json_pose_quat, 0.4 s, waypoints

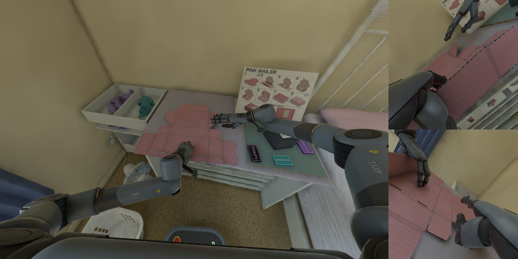R 643 -161 803, 7 29 -95, 22 93 30, 50, tips 28 82 93, 33 143 96, 6 153 101, -22 144 97. L 470 54 764, 21 -4 -98, -96 20 -21, 96, tips 17 13 122, 29 -107 123, 6 -109 124, -18 -107 121. Base. Head 3 48. Camera 124 3 1364, 67 4 -74, 5 -100 0
{"right": {"position": [0.643, -0.161, 0.803], "rotation": [0.021, 0.113, 0.982, 0.150], "gripper": 0.050, "thumb": [0.028, 0.082, 0.093], "index": [0.033, 0.143, 0.096], "middle": [0.006, 0.153, 0.101], "ring": [-0.022, 0.144, 0.097]}, "left": {"position": [0.470, 0.054, 0.764], "rotation": [0.068, -0.628, 0.771, -0.082], "gripper": 0.096, "thumb": [0.017, 0.013, 0.122], "index": [0.029, -0.107, 0.123], "middle": [0.006, -0.109, 0.124], "ring": [-0.018, -0.107, 0.121]}, "base": [0.000, 0.000, 0.000], "head": [0.052, 0.839]}

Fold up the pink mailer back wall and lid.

{"right": {"position": [0.637, -0.186, 0.800], "rotation": [0.022, 0.135, 0.979, 0.151], "gripper": 0.049, "thumb": [0.028, 0.082, 0.092], "middle": [0.006, 0.153, 0.102]}, "left": {"position": [0.470, 0.041, 0.744], "rotation": [0.042, -0.617, 0.784, -0.053], "gripper": 0.090, "middle": [0.006, -0.091, 0.127]}, "base": [0.000, 0.000, 0.054], "head": [0.055, 0.838]}
